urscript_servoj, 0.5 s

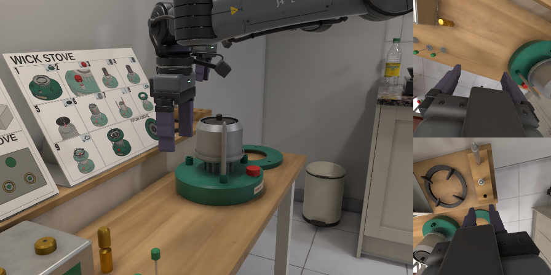R joints 10 0 7 86 -17 -88 6, 517 -271 258, 14 2 -99, 6 -100 -1, 32. L joints -27 -7 22 114 -50 -85 41, 242 290 212, 0 0 -100, 24 -97 0, 94. Torso joints 745. Base. Camera -135 834 400, 48 -83 -27, -87 -50 0
servoj([0.1743, 0.0010, 0.1303, 1.4966, -0.2965, -1.5320, 0.1078]) # right
rq_move(169) # right
servoj([-0.4663, -0.1257, 0.3790, 1.9960, -0.8674, -1.4891, 0.7183]) # left
rq_move(0) # left
set_torso([0.745])
set_base([0.000, 0.000, 0.0000])

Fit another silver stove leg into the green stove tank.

servoj([0.1951, 0.0136, 0.1443, 1.4697, -0.3043, -1.5219, 0.0912]) # right
servoj([-0.4656, -0.1265, 0.3794, 1.9955, -0.8676, -1.4901, 0.7179]) # left
